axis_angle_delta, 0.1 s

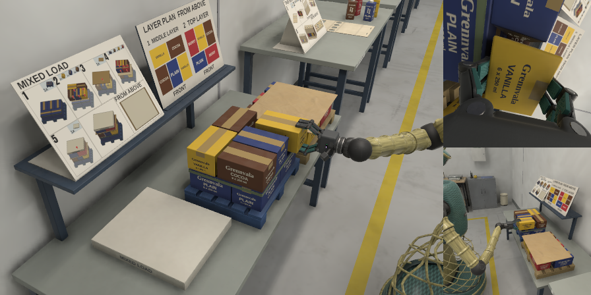R 712 159 216, 97 24 -2, 2 0 100, 92. Base. Camera 65 1311 1040, 55 -61 -56, -74 -67 0

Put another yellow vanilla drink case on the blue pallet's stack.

position: -0.1 0.1 0.2; rotation: 0.19 -0.98 -0.08 3.1; gripper: 6.8
base: 0.0 0.0 0.0
